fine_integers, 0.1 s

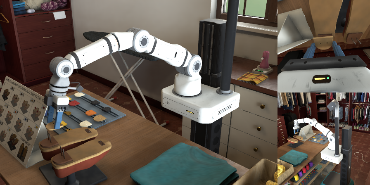R 844 -32 214, 28 -2 -96, 7 100 0, 57. Base. Camera 1305 980 806, -61 -68 -41, -74 68 -2
84398,-3242,21415,988,28598,-153,5664,0,0,0

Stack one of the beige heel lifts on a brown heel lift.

87340,-2829,20946,1562,27956,-394,4678,1,-1,0
